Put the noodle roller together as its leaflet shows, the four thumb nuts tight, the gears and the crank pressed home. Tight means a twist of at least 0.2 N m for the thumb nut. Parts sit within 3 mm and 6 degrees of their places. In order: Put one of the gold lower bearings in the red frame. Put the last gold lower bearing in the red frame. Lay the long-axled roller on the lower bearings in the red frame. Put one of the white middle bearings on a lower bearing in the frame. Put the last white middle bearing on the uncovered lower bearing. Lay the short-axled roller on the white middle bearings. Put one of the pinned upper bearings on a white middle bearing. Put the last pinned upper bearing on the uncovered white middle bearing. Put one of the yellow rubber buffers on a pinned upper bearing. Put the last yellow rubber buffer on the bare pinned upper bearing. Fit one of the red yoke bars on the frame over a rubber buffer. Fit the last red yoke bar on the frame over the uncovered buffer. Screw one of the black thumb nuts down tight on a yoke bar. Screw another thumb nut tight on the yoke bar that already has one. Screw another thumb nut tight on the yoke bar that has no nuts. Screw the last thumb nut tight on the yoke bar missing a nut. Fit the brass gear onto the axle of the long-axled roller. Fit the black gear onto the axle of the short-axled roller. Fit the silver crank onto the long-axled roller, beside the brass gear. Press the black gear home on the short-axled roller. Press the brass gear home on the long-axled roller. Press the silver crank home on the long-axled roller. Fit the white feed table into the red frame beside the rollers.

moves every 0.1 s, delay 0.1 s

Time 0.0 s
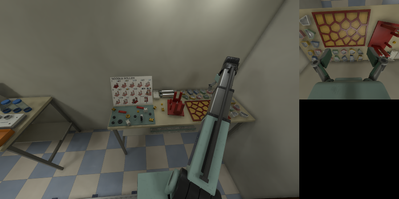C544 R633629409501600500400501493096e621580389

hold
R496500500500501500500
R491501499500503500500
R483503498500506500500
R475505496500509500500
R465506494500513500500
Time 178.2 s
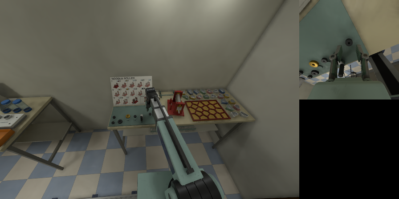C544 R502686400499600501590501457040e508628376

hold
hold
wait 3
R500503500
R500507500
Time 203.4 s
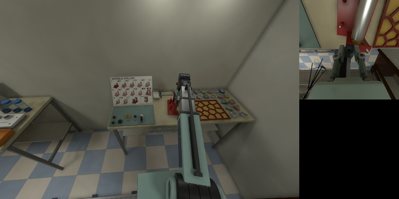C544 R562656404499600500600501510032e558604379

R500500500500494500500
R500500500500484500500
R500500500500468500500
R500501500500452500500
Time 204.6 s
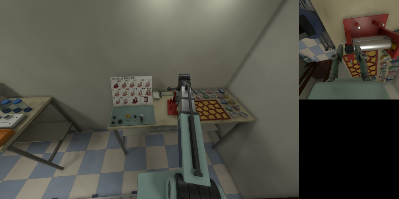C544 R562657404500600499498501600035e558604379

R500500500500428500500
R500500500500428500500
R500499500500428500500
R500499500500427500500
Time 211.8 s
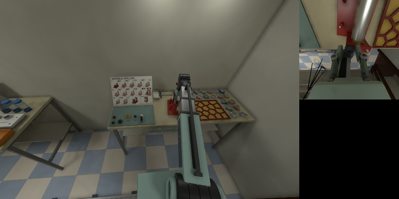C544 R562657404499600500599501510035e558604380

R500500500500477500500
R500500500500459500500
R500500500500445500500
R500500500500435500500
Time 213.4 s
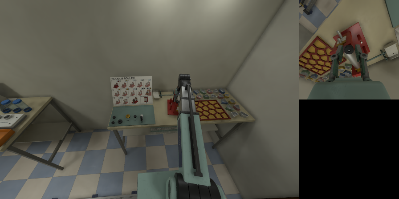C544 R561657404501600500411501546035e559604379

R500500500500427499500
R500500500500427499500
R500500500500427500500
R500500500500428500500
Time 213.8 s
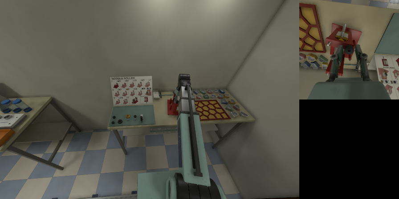C544 R561657404501600501405502470035e558604379

R500500500500428500500
R500500500500428500500
R500500500500427500500
R500500500500427500500
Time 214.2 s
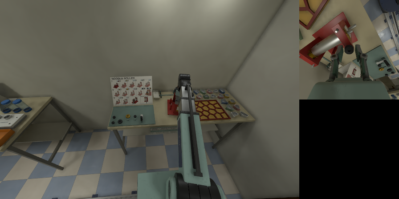C544 R562657404500600501461501408035e559604379

R500500499500427500500
R500500499500428500500
R500500500500428499500
R500500500500428499500
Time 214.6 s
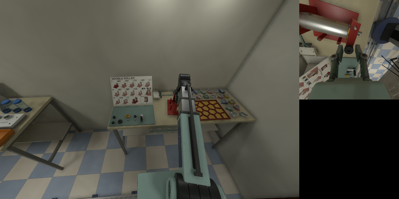C544 R562657403499600501537501407035e559604379

R500500500500429500500
R500500500500438500500
R500500500500450500500
R500500501500468500500
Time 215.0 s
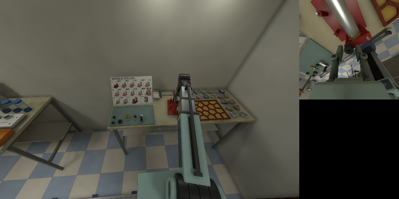C544 R562657404499600501585501447035e559604379

hold
hold
R500500500500499500478
R500500500500500500500
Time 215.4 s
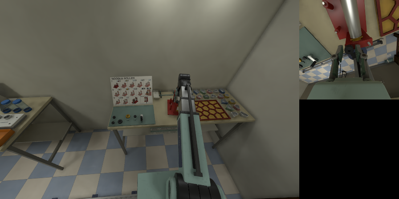C544 R562657404499600500594501466035e558604380

hold
hold
R500500500500502500500
R500500500500511500500
R500500500500523500500
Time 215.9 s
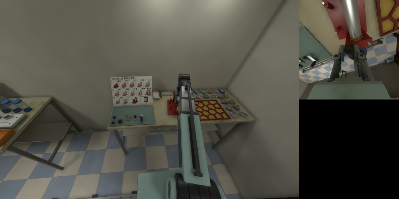C544 R562657404499600500594501466025e558604380

R500500500500541500500
R500500499500555500500
R500500499500565500500
R500500500500570500500
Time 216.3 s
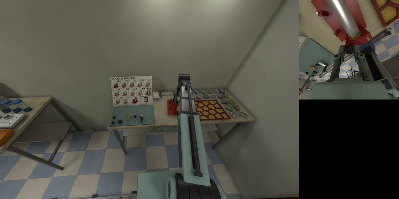C544 R562657404499600501571501429025e558604380

R500500500500572500500
R500500500500573500500
R500500500500572500500
R500500500500572500500
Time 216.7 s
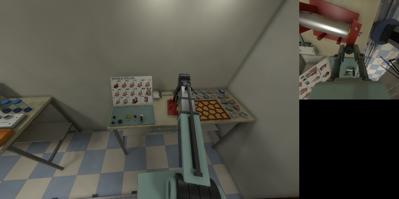C544 R562657404500600501502501400025e559604380

R500500500500572500500
R500500500500573500500
R500500500500573500500
R500500500500573500500
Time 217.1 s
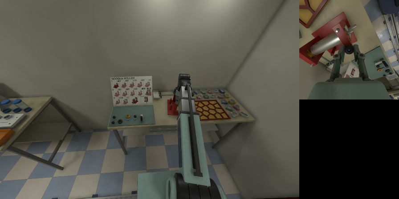C544 R561657404501600501431501427025e559604380

R500500500500572500500
R500500500500572500500
R500500500500572500500
R500500499500573500500
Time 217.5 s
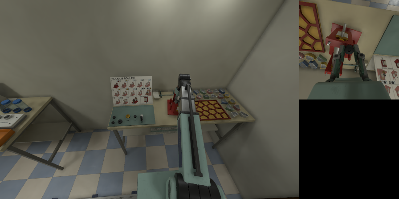C544 R561657404501600500401501486025e559604380

R500500499500573500500
R500500499500573500500
R500500499500573500500
R500500500500572500500
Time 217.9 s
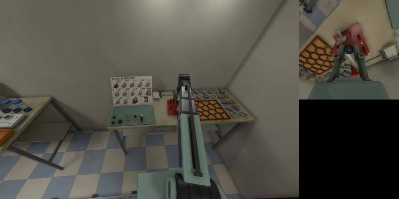C544 R561657404501600499420501560025e559604379

R501500500500572500500
R501500500500572500500
R501500500500573500500
R501500500500573500500
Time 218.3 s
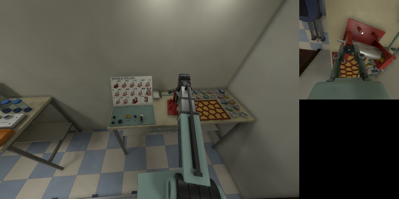C544 R562657404500600499494501600025e559604380

R501500500500573500500
R501500500500572500500
R501500499500572500500
R501501499500571500500
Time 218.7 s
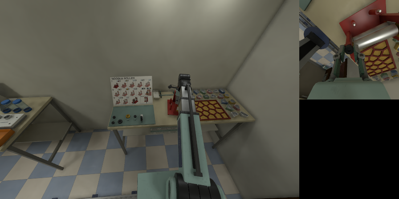C544 R562657404499600499566501575025e559604380

R501501499500562500500
R501500499500550500500
R501500499500532500500
hold
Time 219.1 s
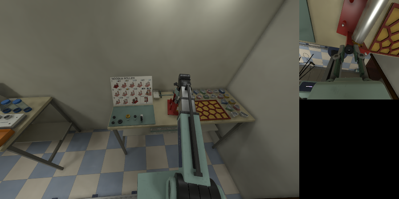C544 R562657404499600500598501520025e559604379

hold
hold
hold
hold
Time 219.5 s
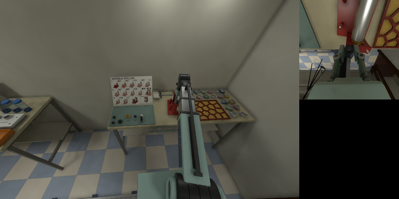C544 R562657404499600500599501510025e559604379

R501500499500500500515
R501500499500500500510
hold
R500500500
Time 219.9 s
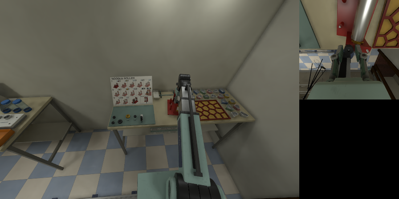C544 R562657404499600500600501510035e559604379

R499500501500494500500
R499501500500483500500
R500500500500468500500
R500501500500451500500
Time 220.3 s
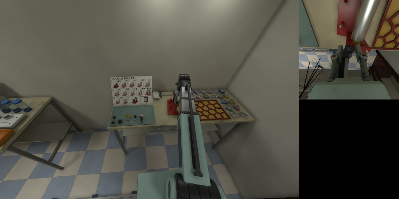C544 R562657404499600500597501524035e559604379

R500500501500439500500
R500500501500432499500
R500500501500429499500
R500499500500428499500
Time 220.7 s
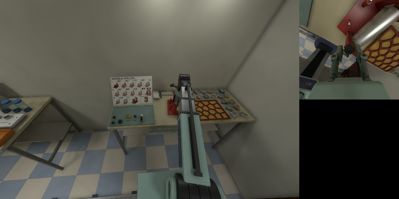C544 R562657404499600500561501579035e558604379

R500500500499427500500
R500500499499427500500
R500500500499428500500
R500500500500428500500
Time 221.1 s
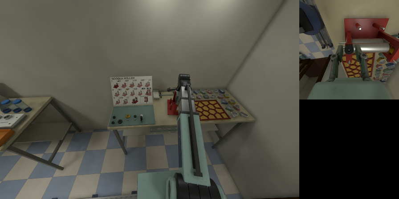C544 R562657404500600499497501600035e558604380

R500499500500428500500
R500499500500428500500
R500500500500428500500
R500500500500427500500
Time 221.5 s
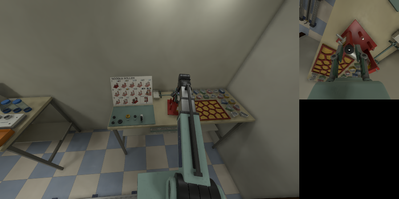C544 R562657404501600499422501562035e558604379

R500501500500427500500
R500500500500427500500
R500500500500428500500
R500500500500428500500
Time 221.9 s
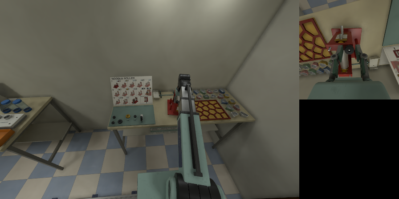C544 R561657404501600500401501489035e559604379

R500500500500428500500
R500500500500428500500
R500500500500428500500
R500500500500428499500
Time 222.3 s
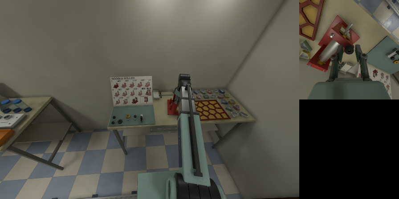C544 R562657404500600501436501423035e559604379

R500500500500427499500
R500500500500427499500
R500500500500427500500
R500500500500428500500
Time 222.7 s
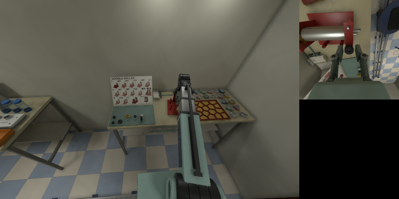C544 R562657404500600501509501400035e559604380

R500500500500428500500
R500500500500428500500
R500500500500433500500
R500500500500444500500
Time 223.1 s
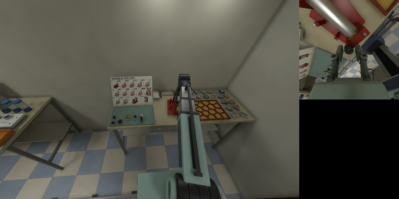C544 R562657404499600501569501428035e559604379

R500500500500460500500
R500500500500476500500
hold
hold
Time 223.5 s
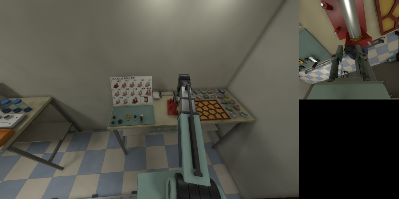C544 R562657404499600501593501464035e559604380

R500500500500499500478
hold
hold
R500500500
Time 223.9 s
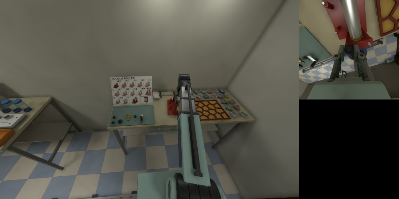C544 R562657404499600501594501466025e559604380

R500500500500506500500
R500500500500517500500
R500500500500532500500
R500500500500549500500
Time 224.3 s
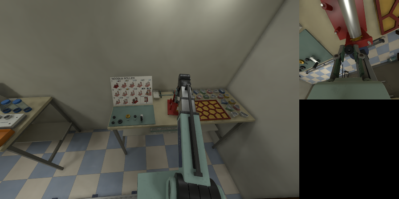C544 R562657404499600501588501453025e559604380

R500500500500561500500
R500500500500568500500
R500500500500571500500
R501500500500572500500
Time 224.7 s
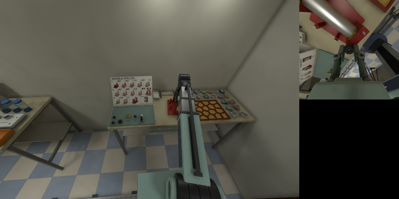C544 R562657404500600501540501408025e559604379

R501500500500573500500
R500500500500573500500
R500501500500573500500
R500501500500572500500
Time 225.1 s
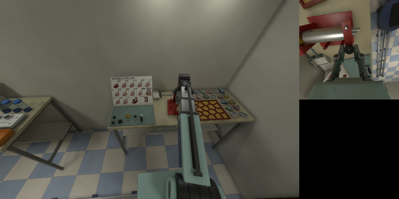C544 R562657404501600501473501404025e559604379

R500501500500572500500
R500501500500572500500
R500501500500573500500
R500500500500573500500
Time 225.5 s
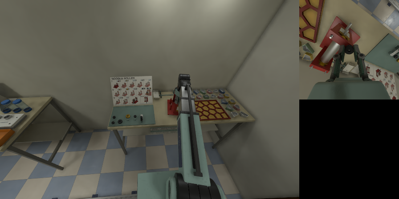C544 R561657404501600500409501458025e558604380

R500500500500574500500
R500500500501574500500
R500500500501574500500
R500500500501574500500
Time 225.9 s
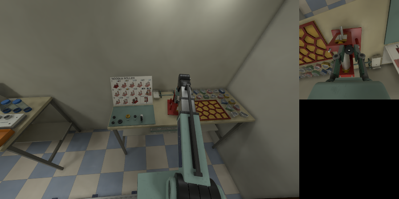C544 R561657404502600500406502534025e558604379

R500500500500573500500
R500500500500573501500
R500500500500573501500
R500500500500573500500
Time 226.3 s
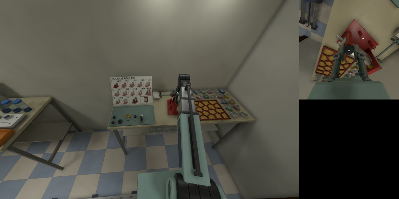C544 R561657404501600499448501586026e558605379

R500500500500574500500
R500500500500574500500
R500500499500573500500
R500500499500573500500
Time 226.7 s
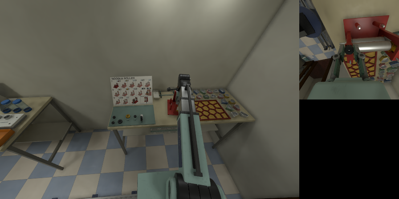C544 R562657404500600499523501597026e558605380

R500500500500573500500
R500500500500573500500
R500500500500567500500
R500500500500558500500
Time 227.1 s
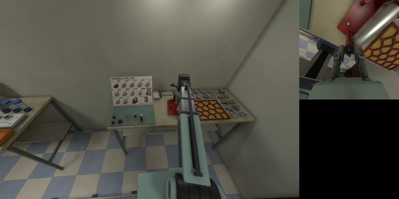C544 R562657404499600499585501553026e558605380

R500500500500542500500
hold
R500500500500512500500
hold
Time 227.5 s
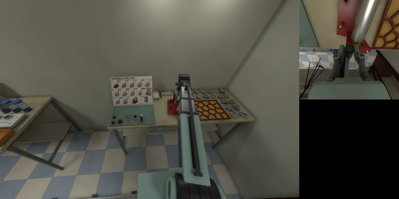C544 R562657404499600500599501512025e558605380

hold
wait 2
R500500500500501500515
R500500500500501500510
hold
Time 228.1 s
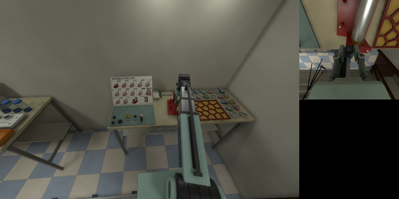C544 R562657404499600500599501511025e558605380

hold
hold
hold
R500500500500494500500
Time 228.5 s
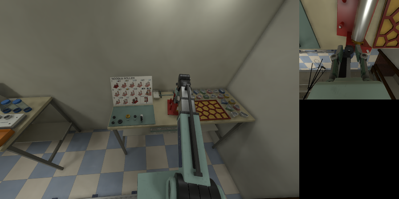C544 R562657404499600500600501510035e558605380

R500500500500484500500
R500500500500468500500
R500500500500451500500
R500500500500439500500
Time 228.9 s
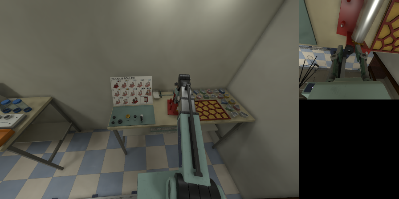C544 R562657404499600499593501536035e558605380

R500500500500432500500
R500500500500429500500
R500500500500428500500
R500500500500428500500
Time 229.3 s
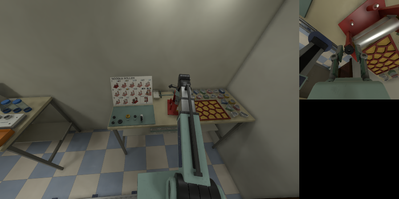C544 R562657404500600499553501585035e558605380

R500500500500428500500
R500500500500428500500
R500500500500427500500
R500500500500427500500
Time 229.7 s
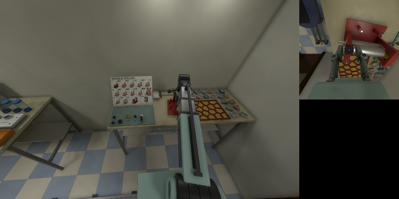C544 R562657404500600499479501598035e558605379

R500500500500427500500
R500500500500428500500
R500500500500428500500
R500500500500428500500
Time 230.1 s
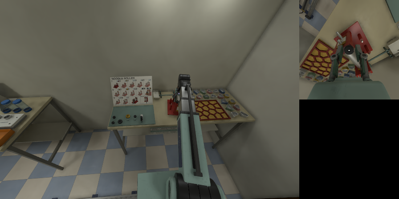C544 R561657404501600500416501555035e559605379

R500500500500428500500
R500500500500428499500
R500500500500428499500
R500499500500427499500
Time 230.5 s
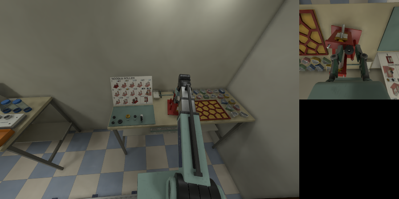C544 R561657404501600501404501471035e559605379

R500499500500427500500
R500499500500427500500
R500500500500428500500
R500500500500428500500
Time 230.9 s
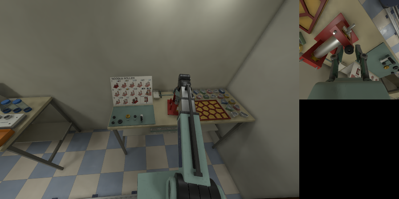C544 R562657404501600501452502412035e559604379

R500501500500428500500
R500501500500428500500
R500501500500428500500
R500500500500428499500
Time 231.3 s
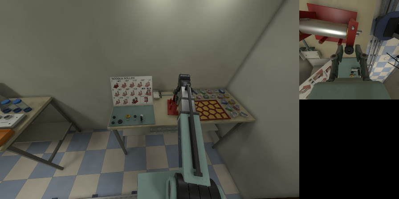C544 R562657404499600501527501404035e559605380

R500500500500428499500
R500500500500433500500
R500500500500443500500
R500500500500459500500
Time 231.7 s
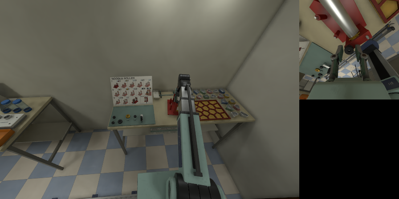C544 R562657404499600501584501446035e559605380

hold
R500500500500489500500
hold
R500500500500499500478
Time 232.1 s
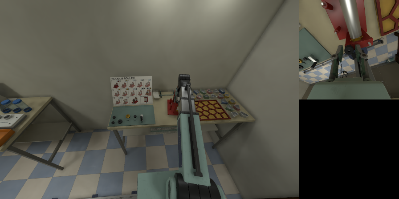C544 R562657404499600501593501464035e558605380

hold
hold
hold
hold
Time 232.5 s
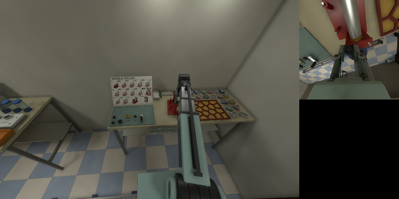C544 R562657404499600501594501465025e558605380

hold
R500500500500506500500
R500500500500516500500
R500500500500533500500
R500500500500550500500
R500500500500563500500
